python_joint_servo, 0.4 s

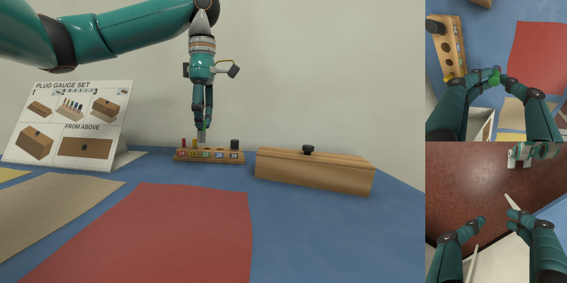R joints 75 104 -52 136 106 -84 -37, 314 -320 1005, 1 1 -100, 0 100 1, 36, tips 0 -27 146, 12 26 147, -12 26 147. L joints 60 80 -28 106 91 -108 76, 433 373 1008, -1 3 -100, -80 -61 -1, 9, tips 0 13 145, 12 -13 146, -12 -12 146. Torso joints 464. Base. Head 46 14. Camera 172 67 1062, 68 69 -25, 72 -70 0
right.servo_j([1.311, 1.810, -0.914, 2.369, 1.852, -1.471, -0.639])
right.gripper.move(0.036)
right.move_thumb(0.000, -0.027, 0.146)
right.move_index(0.012, 0.026, 0.147)
right.move_middle(-0.012, 0.026, 0.147)
left.servo_j([1.053, 1.395, -0.493, 1.849, 1.588, -1.878, 1.333])
left.gripper.move(0.009)
left.move_thumb(0.000, 0.013, 0.145)
left.move_index(0.012, -0.013, 0.146)
left.move_middle(-0.012, -0.012, 0.146)
torso.move(0.464)
base.move(0.000, 0.000, 0.000)
head.move(0.798, 0.248)

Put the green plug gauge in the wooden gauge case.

right.servo_j([1.308, 1.806, -0.916, 2.367, 1.850, -1.471, -0.639])
right.gripper.move(0.037)
right.move_thumb(0.000, -0.028, 0.146)
left.servo_j([1.141, 1.427, -0.650, 1.685, 1.580, -1.797, 1.179])
left.gripper.move(0.000)
left.move_thumb(0.000, -0.003, 0.138)
left.move_index(0.012, 0.001, 0.140)
left.move_middle(-0.012, -0.002, 0.141)
